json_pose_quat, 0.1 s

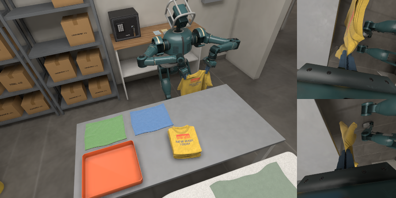R 397 -87 932, -1 24 -97, -100 -3 0, 3. L 389 122 931, 1 -24 -97, -100 -3 0, 3. Base. Camera 1495 -634 1818, -72 14 -68, 27 96 -9
{"right": {"position": [0.397, -0.087, 0.932], "rotation": [0.085, -0.712, 0.691, 0.088], "gripper": 0.003}, "left": {"position": [0.389, 0.122, 0.931], "rotation": [0.083, 0.711, -0.693, 0.086], "gripper": 0.003}, "base": [0.000, 0.000, 0.000]}

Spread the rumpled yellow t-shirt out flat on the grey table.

{"right": {"position": [0.400, -0.087, 0.931], "rotation": [0.086, -0.712, 0.691, 0.090], "gripper": 0.000}, "left": {"position": [0.392, 0.121, 0.930], "rotation": [0.066, 0.713, -0.694, 0.070], "gripper": 0.000}}
